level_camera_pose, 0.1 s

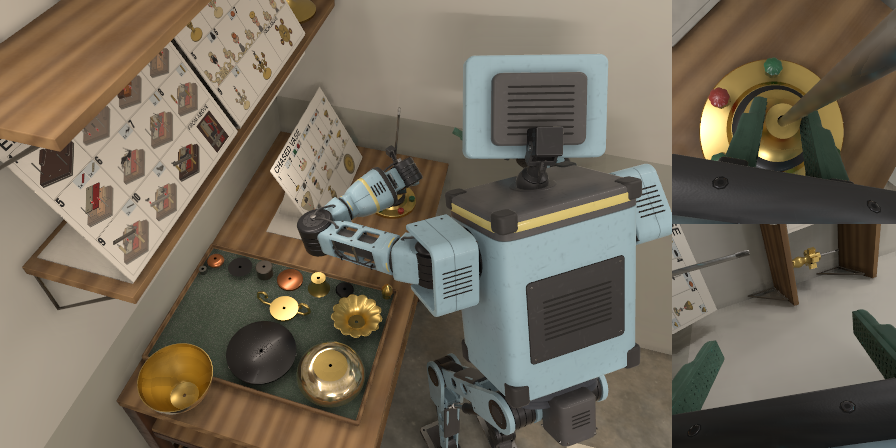R 355 932 1246, -87 -34 37, 31 -94 -13, 110. L 165 1200 1262, -9 78 62, 99 0 16, 30. Base. Camera 1274, -1 74 67, 100 1 0
R589733561413466537531406487110 L541800566491578562599500516030 B500500500

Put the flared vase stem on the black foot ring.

R589733562 L541801566490578562599500516000
